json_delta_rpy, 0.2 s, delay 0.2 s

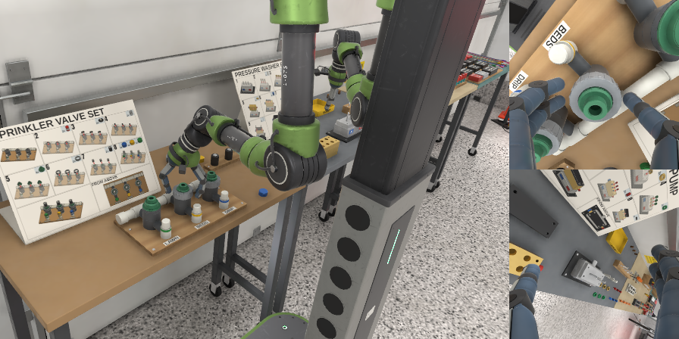R 388 -486 259, 53 -46 -71, 53 -47 71, 126, tips 0 -75 146, 12 74 147, -12 74 147. L 378 212 87, -1 -1 -100, 74 67 -1, 68, tips 0 43 146, 12 -42 147, -12 -42 147. Camera -433 893 792, 55 -67 -50, -73 -67 11

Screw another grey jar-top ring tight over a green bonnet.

{"right": {"position": {"x": 0.3, "y": -0.1, "z": -0.1}}, "left": {"position": {"x": 0.5, "y": 0.4, "z": -0.3}, "rotation": {"roll": 0.4, "pitch": -0.1, "yaw": 19.4}}}
